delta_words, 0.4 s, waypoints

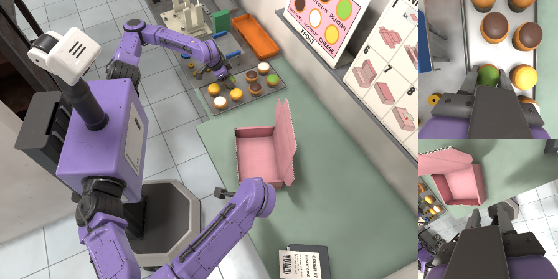R 65 837 313, 6 92 38, 4 37 -93, 40. L 16 988 895, 43 90 8, 19 0 -98, 45. Base. Camera 1018, -7 85 52, 100 8 0

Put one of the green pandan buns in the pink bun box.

R right 0 L left 9 up 64 near 15 tipaway 0 close 1 B500500500
